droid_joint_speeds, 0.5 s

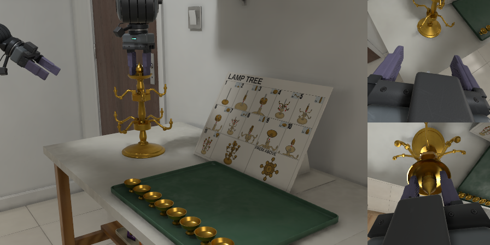R joints 1 -1 -29 93 4 -95 29, 394 -57 276, 0 0 -100, -7 -100 0, 43. L joints 7 67 -62 99 -16 20 24, 309 238 275, 24 -77 -59, -95 -30 0, 94. Torso joints 782. Base. Camera -828 -702 450, 90 36 -25, 37 -93 -2

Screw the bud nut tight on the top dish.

[0.00, 0.00, 0.00, 0.00, 0.00, 0.00, 0.00, 0.63, 0.00, 0.00, 0.00, 0.00, 0.00, 0.00, 0.00, 0.00, 0.000, 0.000, 0.000, 0.000]
